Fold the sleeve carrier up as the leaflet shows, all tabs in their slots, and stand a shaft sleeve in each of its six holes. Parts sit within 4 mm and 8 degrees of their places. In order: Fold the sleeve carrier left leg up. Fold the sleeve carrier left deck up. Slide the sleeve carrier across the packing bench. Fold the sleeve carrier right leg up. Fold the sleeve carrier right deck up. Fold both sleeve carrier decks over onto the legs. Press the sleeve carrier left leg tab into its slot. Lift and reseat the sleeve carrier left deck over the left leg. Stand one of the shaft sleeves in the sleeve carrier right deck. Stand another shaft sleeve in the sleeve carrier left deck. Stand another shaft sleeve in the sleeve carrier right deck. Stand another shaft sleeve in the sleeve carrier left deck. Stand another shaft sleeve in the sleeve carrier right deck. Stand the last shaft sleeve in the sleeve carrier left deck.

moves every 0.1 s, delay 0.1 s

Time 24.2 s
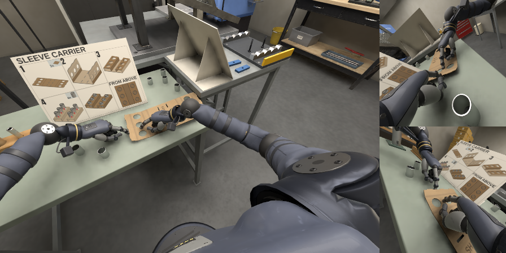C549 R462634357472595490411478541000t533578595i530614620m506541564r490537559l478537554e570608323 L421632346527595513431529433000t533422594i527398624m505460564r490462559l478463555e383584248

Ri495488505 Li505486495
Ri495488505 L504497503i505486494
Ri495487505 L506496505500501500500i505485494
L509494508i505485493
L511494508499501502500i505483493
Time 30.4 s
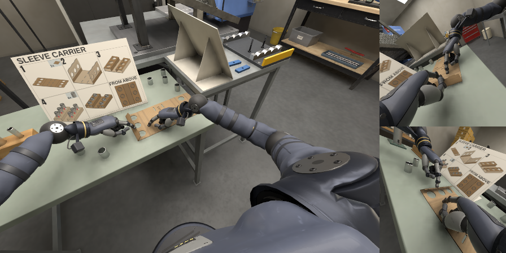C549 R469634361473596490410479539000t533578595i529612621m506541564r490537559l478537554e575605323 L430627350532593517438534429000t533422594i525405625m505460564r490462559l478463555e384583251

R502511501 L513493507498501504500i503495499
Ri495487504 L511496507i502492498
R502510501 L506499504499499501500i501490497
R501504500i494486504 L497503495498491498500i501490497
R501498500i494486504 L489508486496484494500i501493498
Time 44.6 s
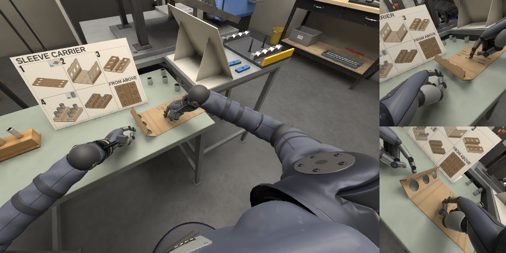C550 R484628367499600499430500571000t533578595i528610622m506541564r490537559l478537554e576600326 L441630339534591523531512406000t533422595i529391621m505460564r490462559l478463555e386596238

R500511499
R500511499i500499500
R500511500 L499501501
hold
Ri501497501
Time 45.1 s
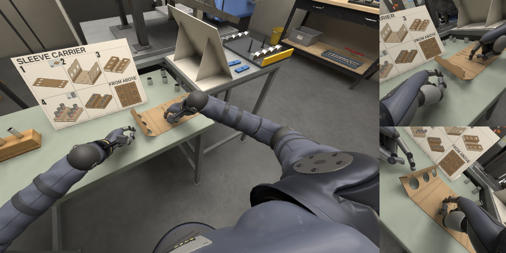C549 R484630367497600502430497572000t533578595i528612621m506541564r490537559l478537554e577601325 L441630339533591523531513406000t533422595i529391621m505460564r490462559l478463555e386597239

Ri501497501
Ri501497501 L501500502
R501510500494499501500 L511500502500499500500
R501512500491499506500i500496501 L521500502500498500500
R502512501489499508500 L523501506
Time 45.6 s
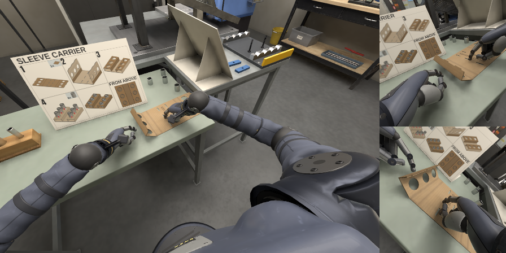C549 R484631367493600499430495571000t533578595i528612620m506541564r490537559l478537554e580601324 L445630339533591523532513406000t533422595i529391621m505460564r490462559l478463555e389599241

R502512501489499507500i501495502 L520501511
R500510500493500503500i501495502 L516501512
R500509499496500499500 L514500512
Ri500495502 L512496510i500501501
L510492508
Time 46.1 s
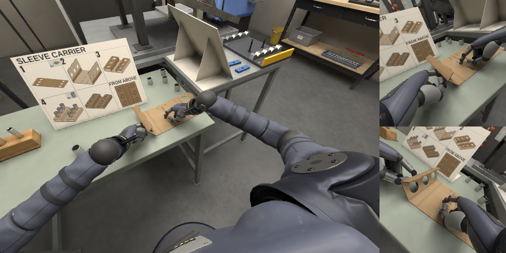C549 R484632367481598490431493572000t533578595i530612620m506541564r490537559l478537554e582602322 L454629344533591524533512406000t533422595i528391621m505460564r490462559l478463555e395601249

Ri499495503 L510491508500500500500e504495512
Ri499494503 L512491509i503497499
Ri499493503 L512493509
L513496509
L512499509i505495498
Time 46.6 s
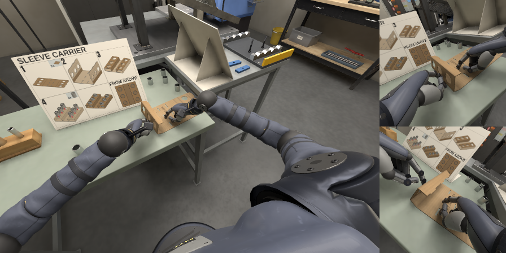C549 R484632368481598491431493572000t533578595i529612621m506541564r490537559l478537554e582602322 L459625348532591524534513407000t533422595i524392622m505460564r490462559l478463555e399600255

Ri499492503 L509501507
L498500500i506496499
L486499492i506498499
R499509498497499497500i499491503 L477499485i505500500
R499508498 L474497483
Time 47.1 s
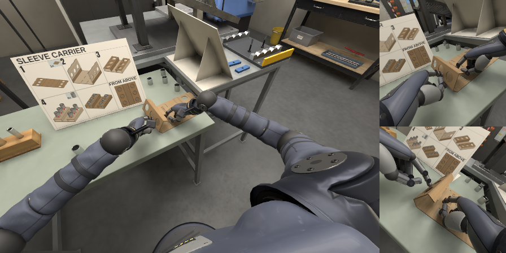C549 R484632367480598490431493572000t533578595i529612621m506541564r490537559l478537554e582602322 L458624347533591524533513407000t533422595i530388621m505460564r490462559l478463555e396600251

R500502498i499491503 L480488488e481489487
R501495499i499491503e499493507 L489477494498500502500i498502500
R504486501497499498500 L501466502497501504500i496502501
R510480504498499500500 L513462509496501506500
R523485512497499504500i500504499 L525473517495503508500
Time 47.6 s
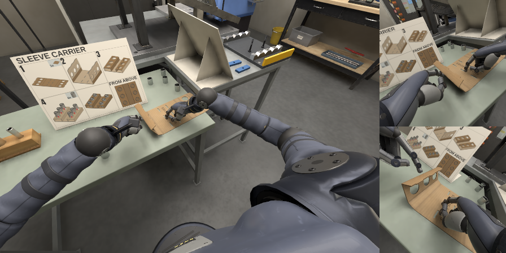C550 R486627367482598488430496572000t533578595i528603624m506541564r490537559l478537554e584598324 L453612343530593521532511406000t533422595i530390621m505460564r490462559l478463555e392591255

R536495518495499507500i501507498 L534487524495505510500
R539501520494499508500 L538495528495506510500
R534503519495499507500 L538499528495506509500e537481540
R526507516496499506500i500501499 L532510523495505510500e535485532
R518509512496499506500 L525522518495503510500e533492523
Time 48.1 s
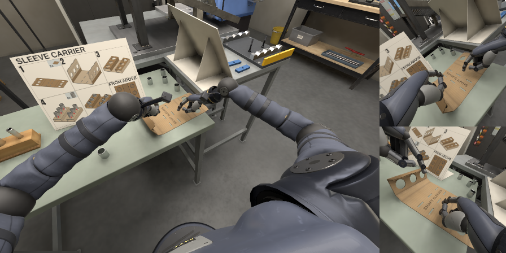C550 R502625376471593479430494571000t533578595i529609622m506541564r490537559l478537554e596592319 L470608356514599509521506402000t533422595i529390622m505460564r490462559l478463555e410582277

R510507507 L516530512495501508500
L509533507496500506500e517501507
L505530503497500505500e510496506
L502522502498500504500e506492506
L501512501e502494503
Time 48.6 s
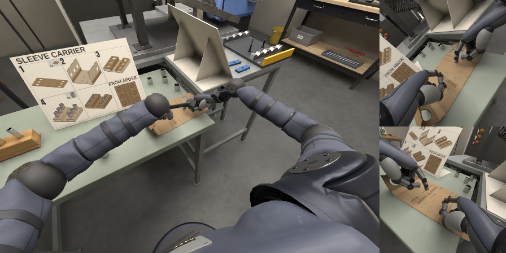C550 R506628379467591476429493570000t533578595i529609621m506541564r490537559l478537554e597592319 L477624361501600500519500402000t533422595i529390622m505460564r490462559l478463555e420580283

hold
hold
hold
hold
hold
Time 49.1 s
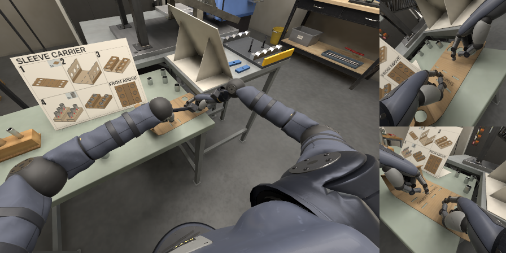C550 R506628379467591476429493570000t533578595i529609621m506541564r490537559l478537554e597592319 L477626361500600500519500402000t533422595i529390622m505460564r490462559l478463555e420579283

L501499498
hold
hold
hold
R502506498 L503506498500499500500e501499501
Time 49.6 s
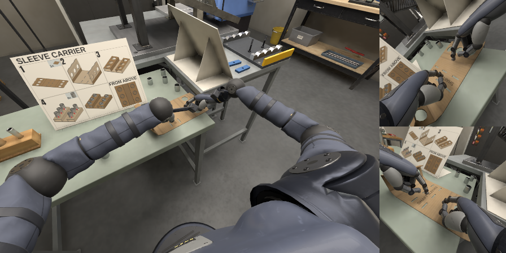C550 R506628379467591476429493570000t533578595i529609621m506541564r490537559l478537554e596592319 L477625360500600500519500402000t533422595i529390622m505460564r490462559l478463555e420579283

R503512496500499500500 L505512496500497500500e503501501
R502514497 L504513497e504504500
R501512499 L502512499e503505499
R500510500 L500510500i500499499
R499511499 L499511499
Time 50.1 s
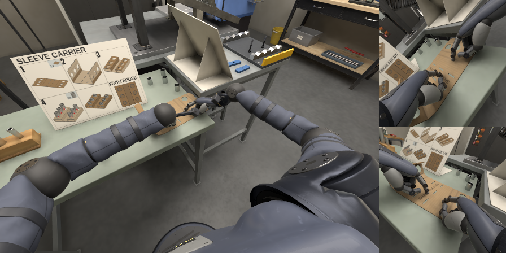C549 R507633379466591477429491570000t533578595i530611620m506541564r490537559l478537554e597594318 L478630360500600502522502402000t533422595i528388621m505460564r490462559l478463555e421580284

R496511494498501499500 L495511497498502500500i501502500
R492510488498502498500i498498501 L491509493497503500500
R489509482498503497500i498497502 L486508488497504500500i501504502
R487507478498504497500i498492504 L483507484497504500500
R486507474498504497500i498489505 L482506481496504500500i498508504
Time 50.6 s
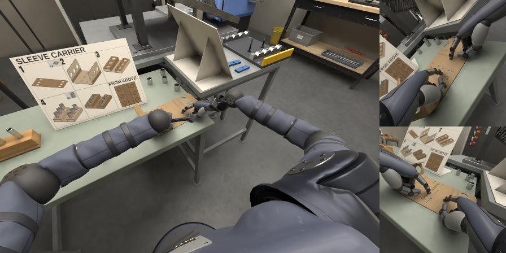C550 R503634372464591480434490574000t533578595i529619617m506541564r490537559l478537554e599594314 L474631355500600503516503401000t533422595i532380617m505460564r490462559l478463555e413582279

R486506473497503498500i499489505 L483505480496505500500i497510505
R487507474497503498500i499488505 L483505481497505501500i496512505e479498488
R488507476498504497500i499487506 L484506483497504501500i496513506e480497488
R489506479498503497500i499488505 L486506485497504500500i496513506
R491506483497502498500i498487505 L488505487496503500500i496515506
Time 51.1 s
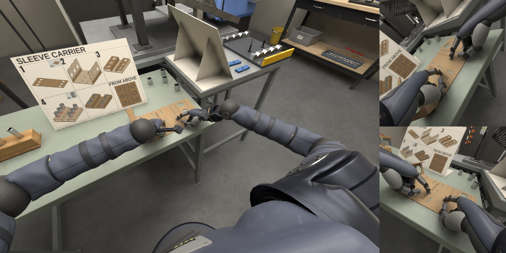C549 R497633360462591483440490579000t533578595i530617619m506541564r490537559l478537554e600597310 L466631346500600503507503400000t533422595i530382618m505460564r490462559l478463555e402582272

R494503489i498486506 L492503492
R498500495i498485506 L496500497i497516506
R500497498i497485505 L498497499497500501500i497516506
R501493499 L499493499i497516505
R505487502500499496500i496489503 L500488500498500500500
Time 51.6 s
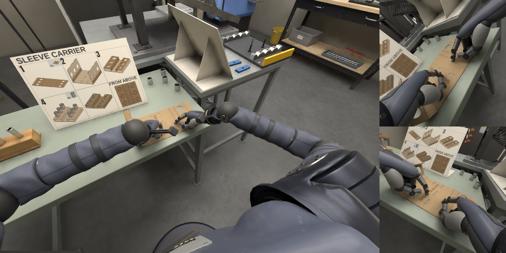C550 R496631357463591482441492580000t533578595i529604623m506541564r490537559l478537554e600597310 L465628343500600501506501400000t533422595i528397624m505460564r490462559l478463555e400580271

R509484505502497495500i497491502 L504486503499501499500i498510502
R518488511504495493500i501505498 L510491507502504497500i501494498
R526494517506492490500i502509497 L515499511504507495500i502490497
R529497520507491489500i502511497 L517504513504509493500i502487496
R528498520507491489500i501507498 L517505514505508493500e505505501
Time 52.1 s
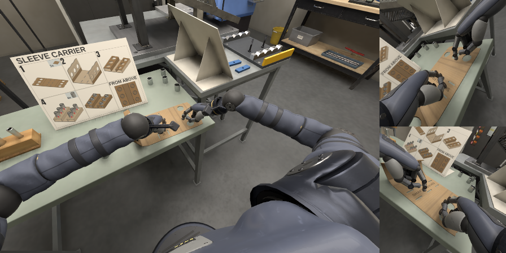C550 R507626364479597487431494572000t533578595i528607622m506541564r490537559l478537554e604587314 L471626348508600504496505400000t533422595i528394622m505460564r490462559l478463555e402580272

R528498519507491489500 L516505514505507493500i501496499
R528497518507491489500 L516504513505508493500
R527497518507491489500 L515504511504507494500
R524497517507492490500 L513504510504505495500
R520498514506494492500 L510503508503504496500
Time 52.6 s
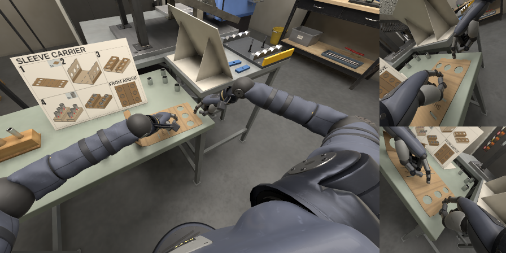C550 R523625375500600499419501559000t533578595i529610621m506541564r490537559l478537554e608578316 L480628355520597511484514402000t533422595i529390621m505460564r490462559l478463555e405584273

R515498510504495493500 L508502506502504497500
R508499505502497496500
L501500501
R500500500 L500500500
hold
R500500499 L499501499
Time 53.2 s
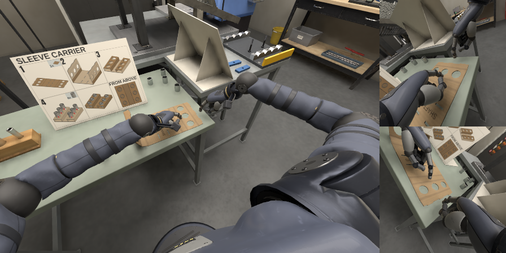C550 R527625378506600503417503555000t533578595i529610621m506541564r490537559l478537554e608576316 L482629357523597512481516403000t533422595i529390621m505460564r490462559l478463555e407584274

R499504495500501500500 L499507497
R498507492 L499513494501501500500
R498507493 L499514495
R498505497 L500512498
R499504499 L500511500
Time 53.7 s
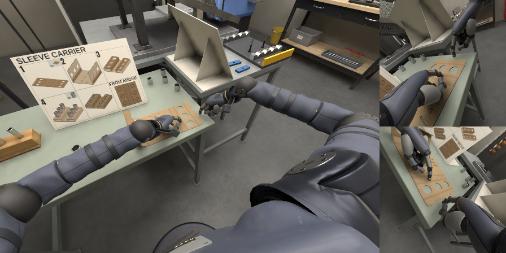C549 R526627376506600503417503556000t533578595i529610621m506541564r490537559l478537554e609577316 L482633356523596513481518404000t533422595i529389621m505460564r490462559l478463555e406588272

L500513500
hold
L500510500497500501500i498505502
hold
Li497506503
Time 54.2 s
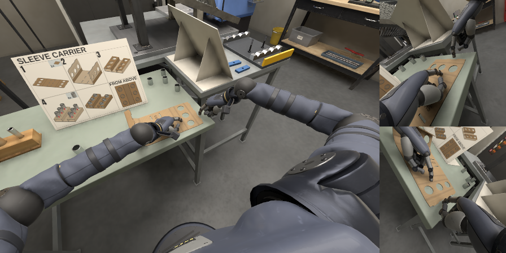C549 R526628376506600503417503556000t533578595i529610621m506541564r490537559l478537554e609577316 L482635356524596515481520404000t533422595i531384619m505460564r490462559l478463555e406589271

Li497509504
Li497510504
R501501502 Li497509504
R501501503 Li497510504
hold
Li497511504
hold
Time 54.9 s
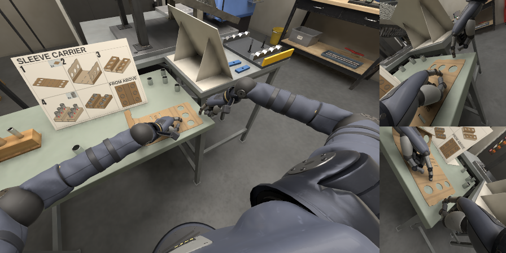C549 R526628376506600503417503556000t533578595i529610621m506541564r490537559l478537554e609577316 L482634356525596516481521404000t533422595i530386619m505460564r490462559l478463555e406590271

Li496512505
R500504502
R500508503 L500509501i496513505
R498509502 L500509501496499502500i497515505
R494505499 L500510501i497515505
R493504497 Li497515505
R493504498i501499500
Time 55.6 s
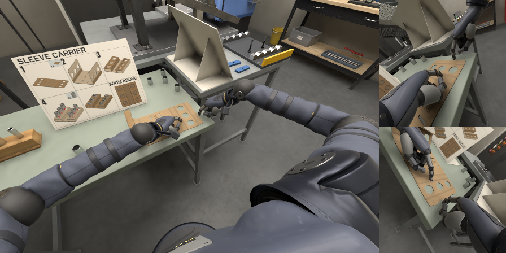C549 R525630376505600504417502556000t533578595i527610621m506541564r490537559l478537554e607579316 L483634357524596516481521404000t533422595i529388621m505460564r490462559l478463555e407590271

R494504498497500502500 Li497515505
R496504498494499508500
R497503499492499513500 Li498515504
R497501499491499515500i507502499
R496498498491498516500i508503499
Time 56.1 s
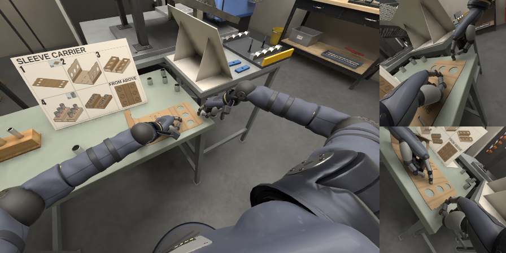C549 R523630375491600496418495557000t533578595i523606622m506541564r490537559l478537554e609579314 L483634357525595517481522404000t533422595i528390621m505460564r490462559l478463555e406590271

R494496497491498517500i509504499
R491495496492499516500i510505499
R489494495494498513500i511507498
R487492493495497509500i512507497
R484489493i511507497 Li501512503
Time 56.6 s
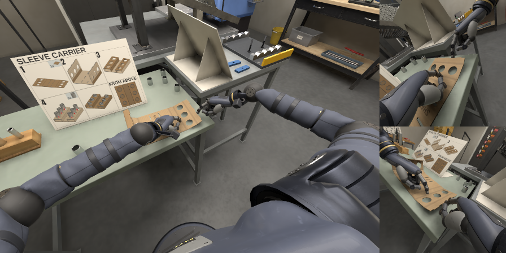C549 R520627374465592483422481559000t533578595i527606623m506541564r490537559l478537554e609581312 L482634357524595518482522404000t533422595i526392622m505460564r490462559l478463555e406590271

R491492498500499500500i507507497 Li501511503
R505501504501499497500i505506497
R515509508501499496500i502506497 L503509499
R516512510502499496500i500503498 L503503499e501490508
R512513507502500496500i498503499 L502497499
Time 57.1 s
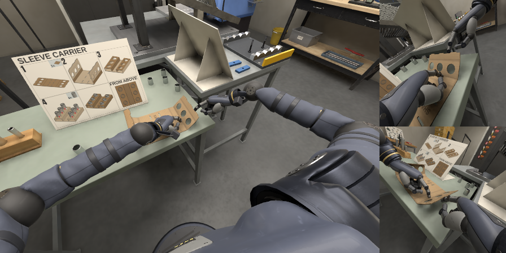C549 R521626374468593483420483558000t533578595i536614619m506541564r490537559l478537554e610580312 L482633357524596517482521404000t533422595i528392622m505460564r490462559l478463555e406589272

R507513504502500496500i498501500 L502492499i500510503
R502511501502500497500i496498501 L505488501
R498508499i495495502 L510487504i500506502
R498505499 L513491507i501491498
Ri498497501 L513497507
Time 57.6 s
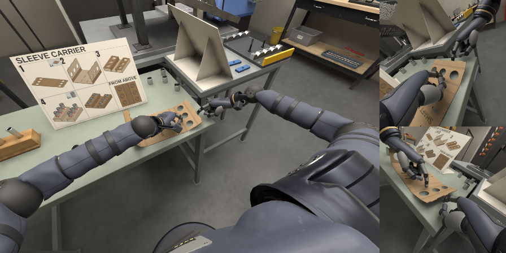C550 R524632375473595486419486557000t533578595i530612620m506541564r490537559l478537554e610581311 L486628358523596513481517403000t533422595i528403625m505460564r490462559l478463555e409584275

L509500505
Li500494498
L500500500
hold
hold
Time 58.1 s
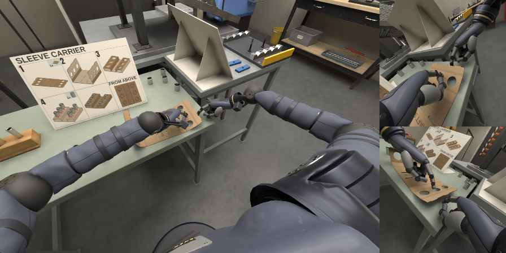C550 R524632375473595486419486557000t533578595i529610621m506541564r490537559l478537554e610581311 L489628359523597513481517403000t533422595i529390622m505460564r490462559l478463555e412584277

hold
hold
R499499499
hold
R500500499
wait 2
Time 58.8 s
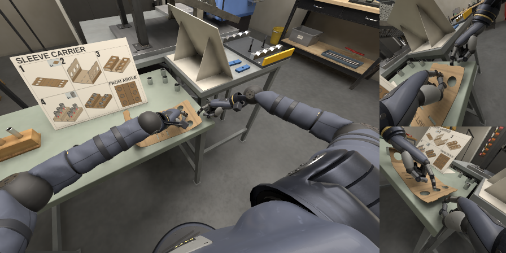C550 R523632375473595486419486558000t533578595i529610621m506541564r490537559l478537554e610581311 L489628359523597513481517403000t533422595i529390622m505460564r490462559l478463555e411584277

R498500491500502500500 L498507494500502500500
R495500484500503500500 L496514490499504500500
R495500487500502500500 L497515493
R495500495500501500500 L500514498500501500500
R495501498 L501516500
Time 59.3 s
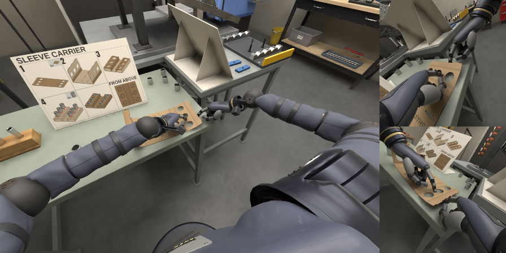C549 R522632371472595487422486561000t533578595i526608622m506541564r490537559l478537554e612579310 L488632357524596513478518404000t533422595i529387620m505460564r490462559l478463555e410587275

R495500498i503501500 L501517500i500504501
R495500498 L500516500
R495499499i504503499
R498498500i507505498
R501497501i508506498
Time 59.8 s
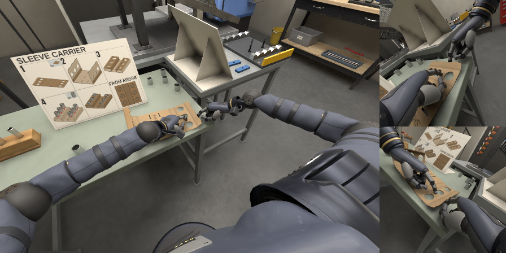C549 R521632370472595487422486561000t533578595i524606622m506541564r490537559l478537554e612578311 L488634358525595516478521405000t533422595i530385619m505460564r490462559l478463555e410589273

R500496501i509506498
R497495500i507506498 Li498507503
R496495500i508505497 Li498508503
Ri508505497 L501512500i498509504
Ri509505497 Li498510504
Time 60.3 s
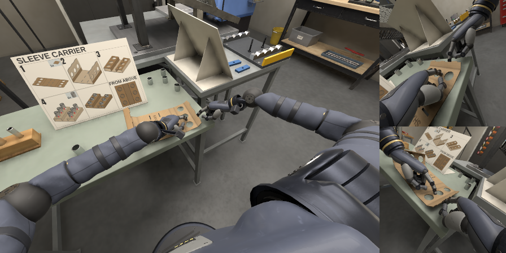C549 R522631370473595486422487561000t533578595i527609622m506541564r490537559l478537554e612577311 L488634358525595516478522405000t533422595i530385618m505460564r490462559l478463555e410589273

hold
Li497511505
hold
Li497512505
Li497515506
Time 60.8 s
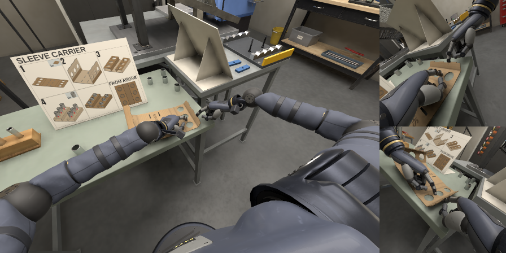C549 R521631370473595486422487561000t533578595i530610621m506541564r490537559l478537554e612577311 L488634358525595516478521405000t533422595i529386619m505460564r490462559l478463555e410589273

Ri505505498 Li497516506
R495497499501499500500 Li497517506
R491495496502500499500i504504498 Li497515505
R488495495502500498500i504505497 Li497515505
R488495495502499497500 Li498515505
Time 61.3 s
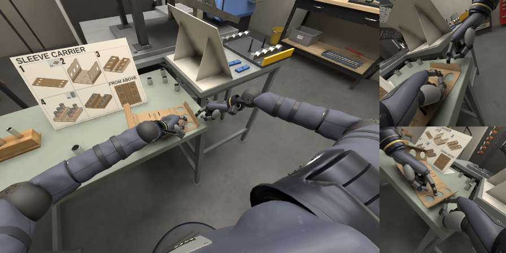C549 R519630369475596488423488562000t533578595i528608622m506541564r490537559l478537554e612577311 L488634358525595516478521405000t533422595i529388621m505460564r490462559l478463555e410589273

R489497496502498497500 Li498516505
R489498496502498497500 Li498517505
R489501495502498497500
R489503495502498497500 Li498515504
R490505496502498496500i510509496 Li499515504
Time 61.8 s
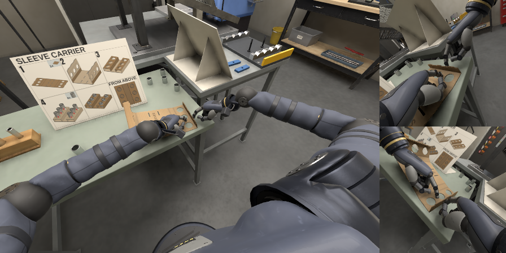C549 R516629368482598493422490562000t533578595i525606622m506541564r490537559l478537554e610579313 L488633358525596516478521405000t533422595i528389621m505460564r490462559l478463555e409589274

R491507497501497496500i510510496 Li499516504
R492507498500497497500i511510496
R494507498500498497500i510508496
Ri506504498
R499504500499499498500i503503498 Li498517505
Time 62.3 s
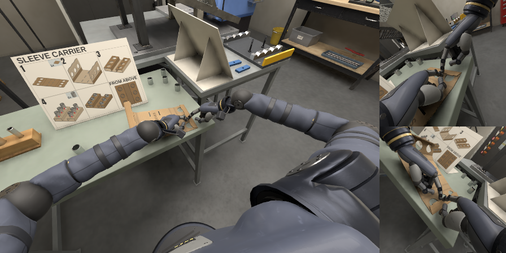C549 R515630367486599495421492561000t533578595i535617618m506541564r490537559l478537554e609581313 L488634358525596515478521405000t533422595i530389621m505460564r490462559l478463555e410589274

R500504500i502502499 Li497518505
Ri502499500 L500512498
Ri500499500
R499503500i500498501 L500508498495501502500
R499503499i498498501 L499501498495502502500e499488506
